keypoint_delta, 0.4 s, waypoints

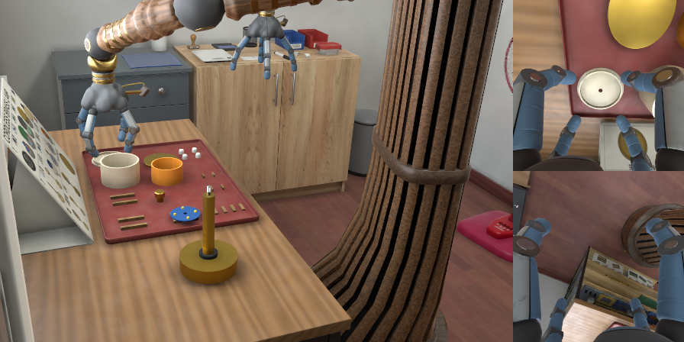R 48 522 2018, 0 100 0, 9 0 -100, 195, tips 0 -110 179, 109 0 179, 0 109 179, -109 0 179. L -392 625 1497, 0 100 0, 93 0 -37, 105, tips 0 62 179, 62 0 179, 0 -62 179, -62 0 179. Base. Camera 681, 2 42 91, 100 -4 0

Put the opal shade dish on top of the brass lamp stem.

R500500500500499499500500499t500500500i500500500m500500500r500500500 L500536496505500499497500503t500500500i500500500m500501500r500500500 B500500500
